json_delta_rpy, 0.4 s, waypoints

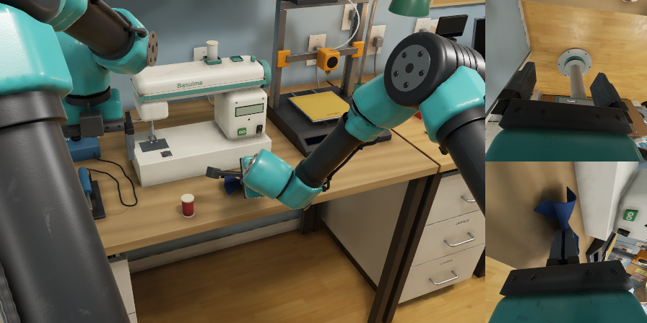R 788 -80 43, 77 -6 -63, 63 -4 78, 3. L 609 250 283, 0 0 -100, 0 -100 0, 94. Camera -64 214 699, 79 -26 -56, -29 -96 3

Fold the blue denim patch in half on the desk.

{"right": {"position": {"x": -16.4, "y": 0.5, "z": -19.2}, "rotation": {"roll": 0.0, "pitch": -0.5, "yaw": 0.0}, "grip": 0.00}}
